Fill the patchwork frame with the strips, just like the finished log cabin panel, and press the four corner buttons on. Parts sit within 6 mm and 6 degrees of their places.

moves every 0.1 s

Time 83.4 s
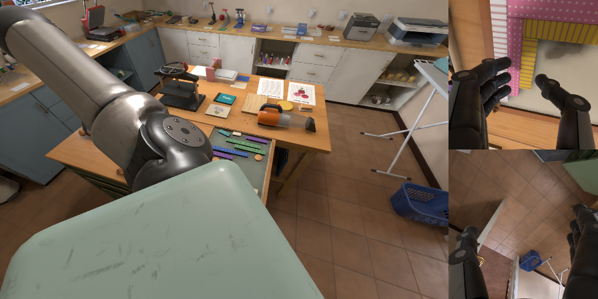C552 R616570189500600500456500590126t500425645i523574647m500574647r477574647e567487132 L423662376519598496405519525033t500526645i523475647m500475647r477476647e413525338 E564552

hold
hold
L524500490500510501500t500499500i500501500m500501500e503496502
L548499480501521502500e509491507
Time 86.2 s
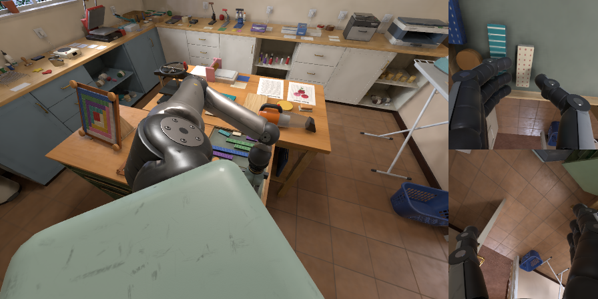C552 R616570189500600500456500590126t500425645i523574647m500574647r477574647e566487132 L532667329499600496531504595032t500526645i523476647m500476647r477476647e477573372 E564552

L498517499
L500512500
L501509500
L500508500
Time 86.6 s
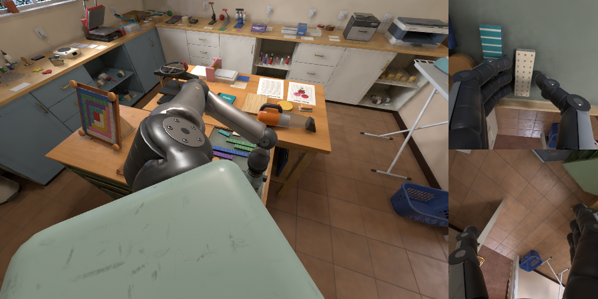C552 R616570189500600500456500590126t500425645i523574647m500574647r477574647e567487132 L532672329499600496531504595032t500526645i523476647m500476647r477476647e478575371 E564552

L499508499
L499508499
hold
L499504499t500498500i500502500m500502500r500502500
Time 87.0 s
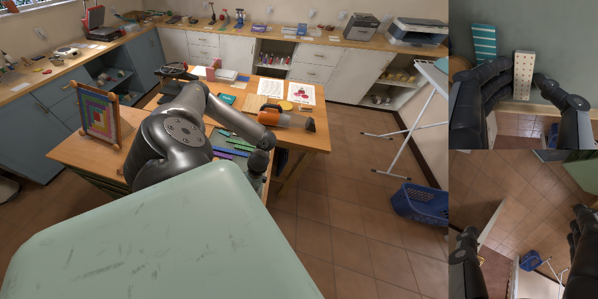C552 R616570189500600500456500590126t500425645i523574647m500574647r477574647e567487133 L532675329499600497531504595031t500525645i523477647m500476647r477476647e478576371 E564552

L499504499500500500500t500495500i500505500m500505500r500505500
Lr500505500
Lt500495500i500505500m500505500r500505500
Lt500495500i500505500m500505500r500505500
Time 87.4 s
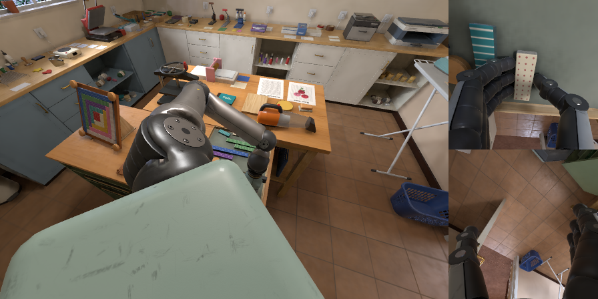C552 R616570189500600500456500590126t500425645i523574647m500574647r477574647e567487132 L532675329499600498531502595024t500523645i523481647m500481647r477480647e478576371 E564552

Lt500498500i500505500m500505500r500505500
Lt500499500i500501500m500501500r500501500
L499500498t500495498i500501499m500501499r500501499
L499494498t500490497i500503498m500503498r500503498
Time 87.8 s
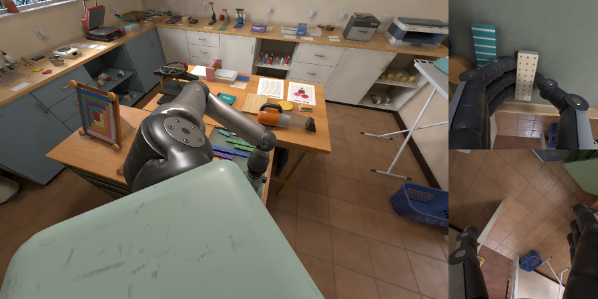C552 R616570189500600500456500590126t500425645i523574647m500574647r477574647e567487132 L532674329499600497531503595023t500523645i523483647m500483647r477482647e478576371 E564552

L499478499t500487496i500505498m500505498r500505498
L499466500t500489496
L498476500e500485504
L499492500
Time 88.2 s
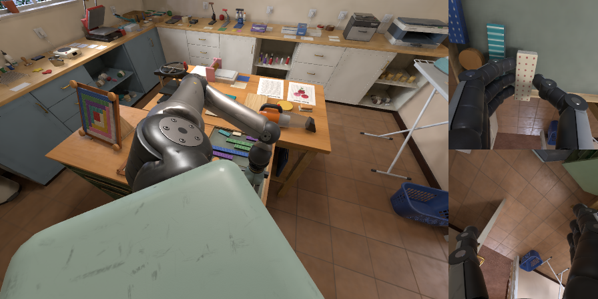C552 R616570189500600500456500590126t500425645i523574647m500574647r477574647e567487133 L532664329499600497531503595021t500521644i523483646m500482646r477482646e477571372 E564552

Lt500490497i500506498
hold
L497500503
L485499521499499500500
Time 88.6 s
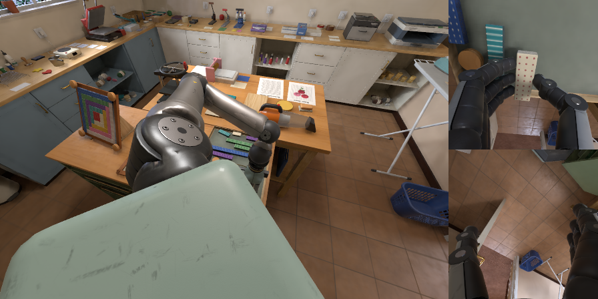C552 R616570189500600500456500590126t500425645i523574647m500574647r477574647e566487132 L531664330499600496531504595021t500521645i523483646m500483646r477482646e477570372 E564552

L471497541497499501500
L459497548496499501500
L452497543496499501500
L447498535497499501500
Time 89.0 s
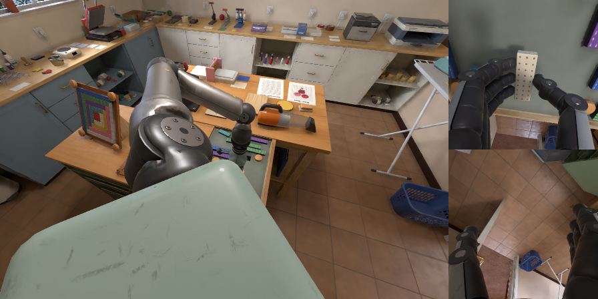C552 R616569189500600500456500590126t500425645i523574647m500574647r477574647e567487132 L513662350497600491529509595021t500521645i523483646m500483646r477482646e456559371 E564552

L444499529497499500500
L441501520497499500500
L440501513497499501500
L439500508497499501500e466472478
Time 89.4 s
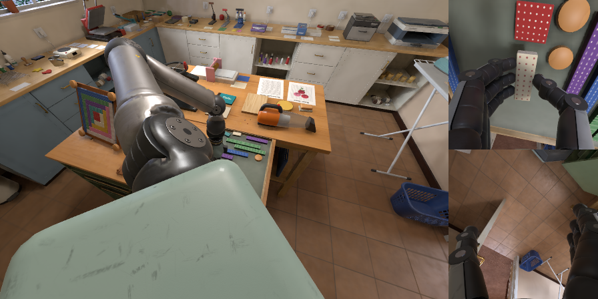C552 R616569189500600500456500590126t500425645i523574647m500574647r477574647e567487132 L488662358496599486528514595021t500521645i523483646m500483646r477482646e437544363 E564552

L437499505497499501500
L437499502497499501500
L437499500497499501500
L437502501496499501500
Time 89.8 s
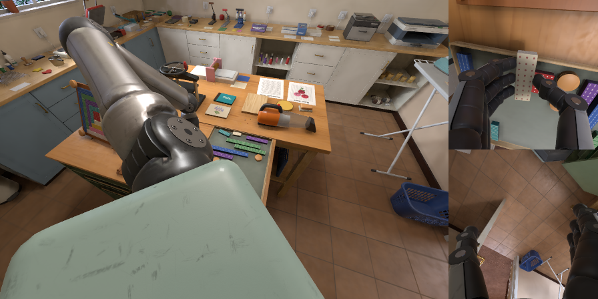C552 R616569189500600500456500590126t500425645i523574647m500574647r477574647e567487132 L461661359495598481526519595021t500521645i523483646m500483646r477482646e426532354 E564552

L438505503496499502500
L437504508496499502500e491491489
L437502513496499501500
L439503517496499501500
